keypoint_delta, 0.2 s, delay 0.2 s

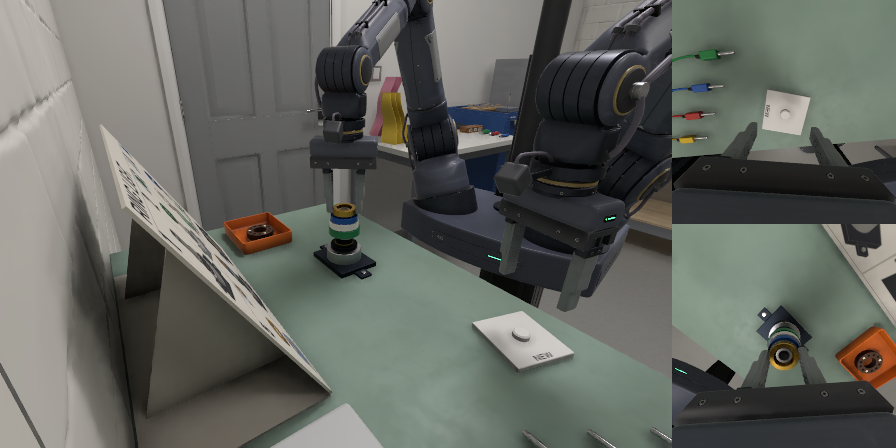R 14 227 588, 1 100 0, -99 1 11, 41. L 249 243 366, 0 100 0, -38 0 92, 75. Base. Camera 1223, 0 41 91, 100 0 0

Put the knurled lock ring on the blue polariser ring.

R500501500490501485507501512 L500500500 B500500500
